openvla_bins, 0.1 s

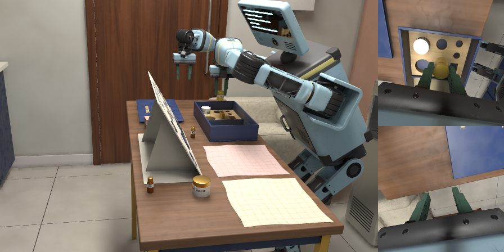R -28 -255 1959, -4 94 35, -98 2 -18, 48. L 145 -154 1727, -4 94 35, 100 1 8, 31. Base. Camera 589, 4 -94 -35

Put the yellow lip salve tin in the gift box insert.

128 127 129 128 128 128 112 127 130 134 128 123 126 58 128 128 128
